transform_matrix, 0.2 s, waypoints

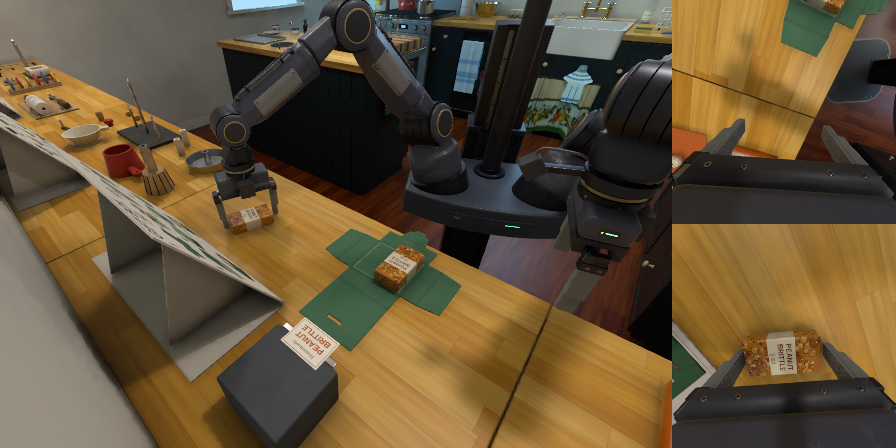R 414 -564 904, 0 0 -100, -70 72 0, 110. L 562 32 1040, 0 0 -100, -99 15 0, 110. Base. Camera 951 -160 1374, -74 -26 -62, -31 95 -3
right matrix: -0.719 -0.695 0.002 0.414 -0.695 0.719 0.002 -0.564 -0.003 -0.001 -1.000 0.904; gripper: 0.110
left matrix: -0.146 -0.989 0.000 0.562 -0.989 0.146 -0.004 0.032 0.004 0.000 -1.000 1.040; gripper: 0.110
base: 0.000 0.000 0.000

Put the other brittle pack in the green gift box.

right matrix: -0.719 -0.695 0.001 0.415 -0.695 0.719 0.003 -0.564 -0.003 0.001 -1.000 0.896; gripper: 0.093
